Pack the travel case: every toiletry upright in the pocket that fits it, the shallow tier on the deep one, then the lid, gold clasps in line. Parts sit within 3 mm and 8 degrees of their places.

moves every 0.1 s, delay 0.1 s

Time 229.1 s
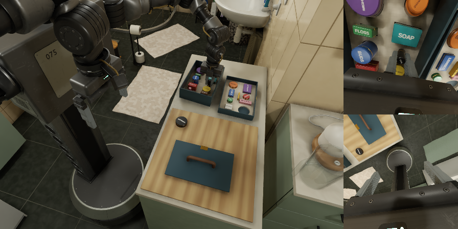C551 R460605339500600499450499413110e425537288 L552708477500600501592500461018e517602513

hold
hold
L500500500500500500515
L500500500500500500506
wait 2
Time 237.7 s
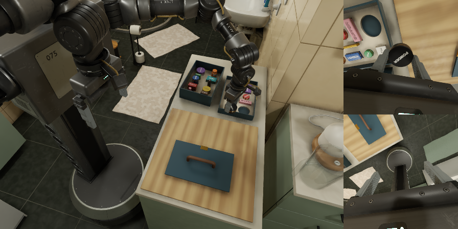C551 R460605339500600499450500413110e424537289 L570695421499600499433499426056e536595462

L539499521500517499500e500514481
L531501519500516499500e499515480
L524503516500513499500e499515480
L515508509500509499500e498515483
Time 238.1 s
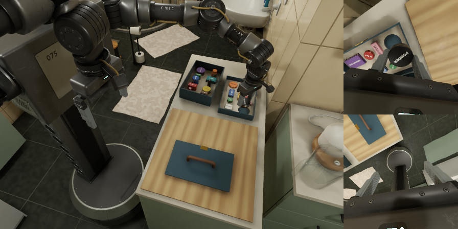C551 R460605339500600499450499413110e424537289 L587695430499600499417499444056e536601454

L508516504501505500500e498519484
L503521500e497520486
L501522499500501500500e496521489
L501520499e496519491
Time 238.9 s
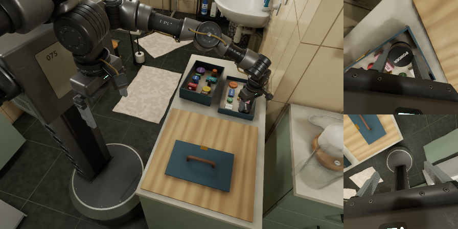C551 R461605339500600499450499413110e424537289 L593708433499600499411499454056e533616443

hold
hold
L499500500
hold
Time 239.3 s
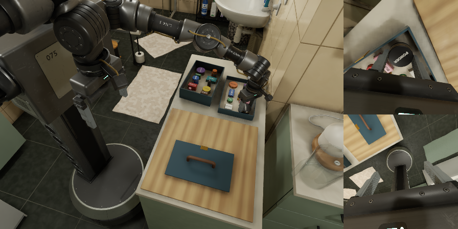C551 R460605339500600499450500413110e424537289 L593709433499600499411499454056e533617443

L498501500
L499501501
L499502501
L499503501
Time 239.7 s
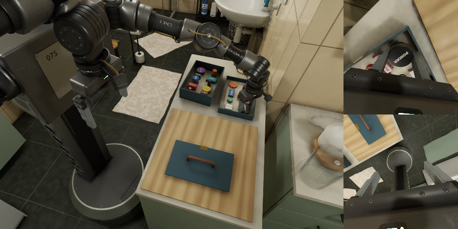C551 R460605339500600500450500413110e424537289 L593710433499600499411499454056e533617443

L499505500
L500506500
L500506500
L500505500
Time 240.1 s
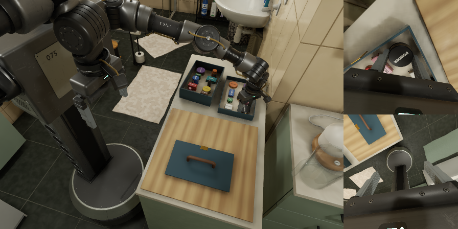C551 R460605339500600499450500413110e424537289 L592712434499600499411499454056e533619443

L500503500
hold
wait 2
L500502500500500500514
L500502500500500500505
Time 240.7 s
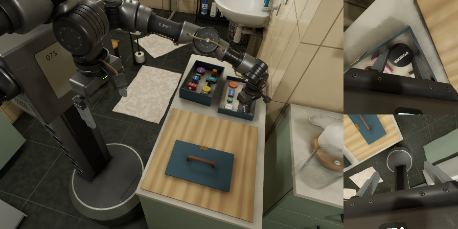C551 R460605339500600500450500413110e424537289 L592713434500600499411499454056e532620442

hold
hold
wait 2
L500496500
L500491500
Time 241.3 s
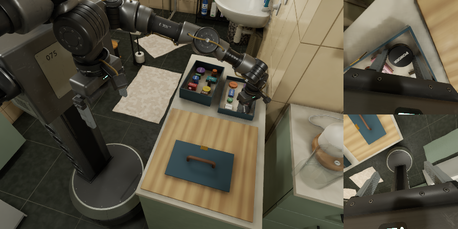C551 R460605339500600500450500413110e424537289 L592713434500600500411500454061e532620442

L500482501
L499477501500500500460
L499479502500501500460
L499486503500503500460
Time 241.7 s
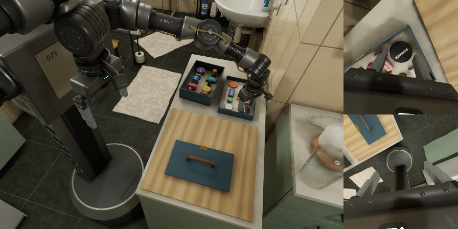C551 R461605339500600500450499413110e424537289 L593707434500600499411500454061e534613446

L499493506500508500461
L499498510500512501500
L498499514500515500500e501498514
L498499516500517500500e501499516
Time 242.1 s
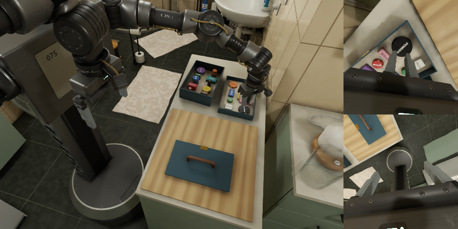C551 R460605339500600500450500413110e424537289 L592703436499600500407499464017e535609450

L498499521500518500500e501498520
L498500522500519500500e500498521
L497499523500518500500e500497522
L496500523500518500500
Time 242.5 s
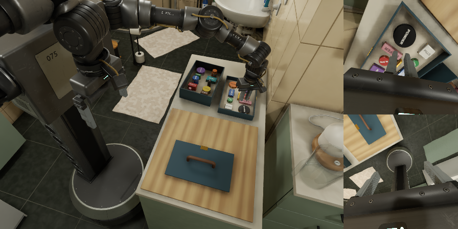C551 R460605339500600499450500413110e424537289 L591703444500600500401500489017e535608458

L496499522500518500500
L496499520500518500500
L497500516500517500500
L498502513500514500500
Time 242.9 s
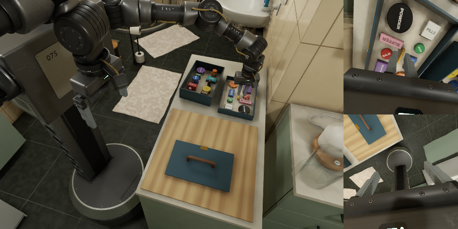C551 R460605339500600500450500413110e424537289 L590703453500600500401500515017e535605467

L499505508500509500500
L500508504500505500500
L500509501
L501508500500501500500
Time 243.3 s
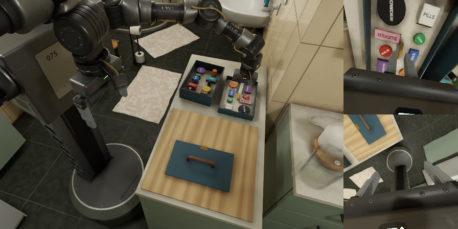C551 R460605339500600499450500413110e424537289 L589704457500600500404500529017e535606470

L500505500
L500503500
hold
hold
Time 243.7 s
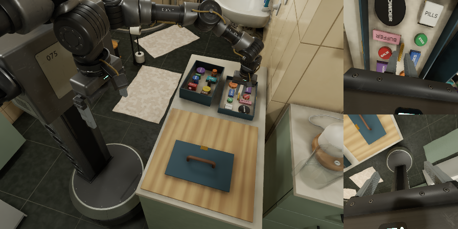C551 R460605339500600499450500413110e424537289 L589707457500600500405500530017e535608468

hold
L500502499
L500505499
L499508499
L500510499
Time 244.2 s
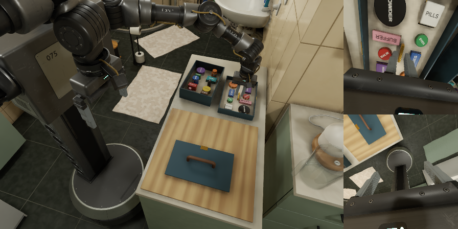C551 R460605339500600499450500413110e424537289 L589708457500600500405500530017e535609468

L500510500
L499509500
L500505500
L500503500
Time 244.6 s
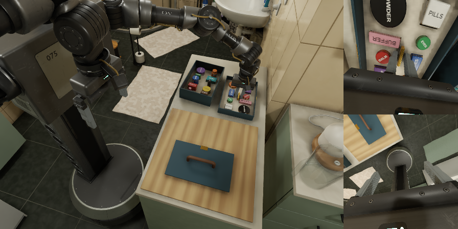C551 R460605339500600499450499413110e424537289 L589712457500600500405500530017e534612466

hold
hold
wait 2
L500501500500499500483
hold
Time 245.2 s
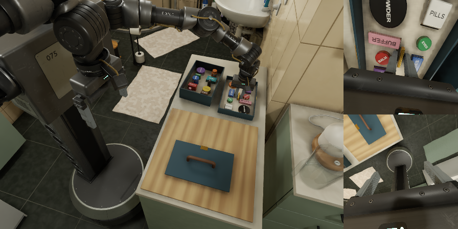C551 R460605339500600499450500413110e424537289 L589713457500600500405500530017e534612466

hold
L500501500
L500501500
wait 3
L500500500
L499498500
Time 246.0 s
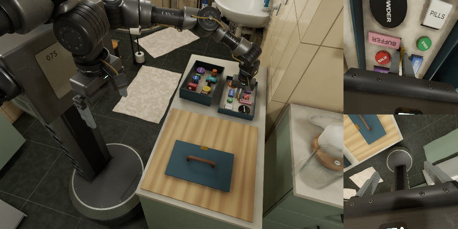C551 R460605339500600500450500413110e424537289 L589713457500600500404500530008e534612466

L500496500
L500492500
L500485500
L500480500
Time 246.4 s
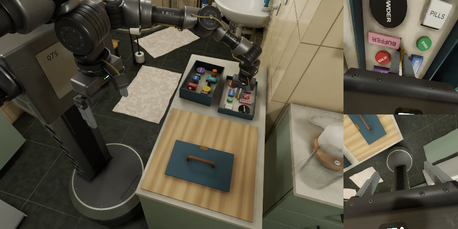C551 R461605339500600499450499413110e424537289 L589712457500600500404500530008e534611467

L499474499
L500471499
L500469500
L499471499
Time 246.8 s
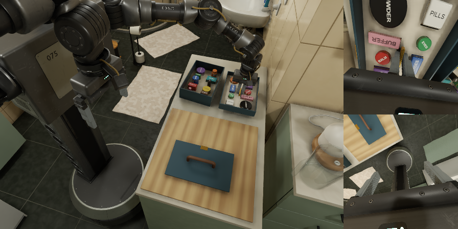C551 R461605339500600499450499413110e424537289 L589703457500600500404500530008e535604470

L499473499
L500476500
L500480501
L499484501
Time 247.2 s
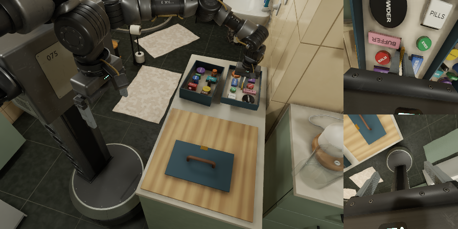C551 R461605339500600499450499413110e424537289 L590693457500600500404500530008e535597473

L499490500
L499495500
hold
hold
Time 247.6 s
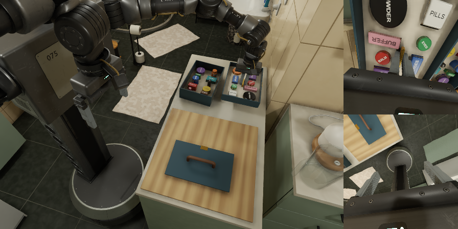C551 R461605339500600499450499413110e424537289 L589689457500600500404500530008e534594474

L499498500500499500500
L498498501500498500500
L497498501500496500500
L496498502500494500500
L494497502500492500500
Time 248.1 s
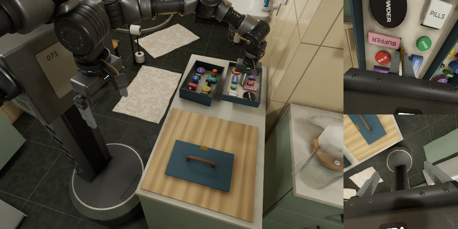C551 R461605339500600499450499413110e424537289 L589689457500600500404500528008e534594475

L492497503500491500500
L491497503500489500500
L490498505500487500500
L489498505499485500500
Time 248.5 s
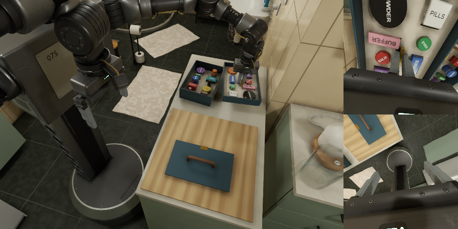C551 R461605339500600499450499413110e424537289 L586689459500600500401500513008e533594479

L487498506499483500500
L486498506500482500500
L486497507500482500500
L487497507500482500500
